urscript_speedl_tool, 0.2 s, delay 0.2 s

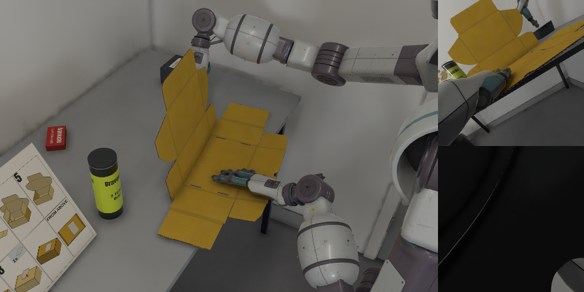R -33 924 1342, -1 100 -1, -30 -1 -95, 119, tips -2 -32 139, 37 178 119, 6 190 126. L 139 1067 985, -32 93 18, 83 36 -42, 34, tips 66 -129 92, 38 -178 119, 6 -190 125. Base. Camera 1810, 3 65 76, 100 -4 0

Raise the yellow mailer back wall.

speedl(in_tool([-0.013, -0.061, 0.033, 0.04, 0.00, 0.02]), a=5) # right
rq_move(0) # right
set_thumb([0.000, 0.000, 0.000]) # right
set_index([0.000, 0.000, 0.000]) # right
set_middle([0.000, 0.000, 0.000]) # right
speedl(in_tool([0.000, 0.000, 0.000, 0.00, 0.00, 0.00]), a=5) # left
rq_move(215) # left
set_thumb([0.000, 0.000, 0.000]) # left
set_index([0.000, 0.000, 0.000]) # left
set_middle([0.000, 0.000, 0.000]) # left
set_base([0.000, 0.000, 0.00])
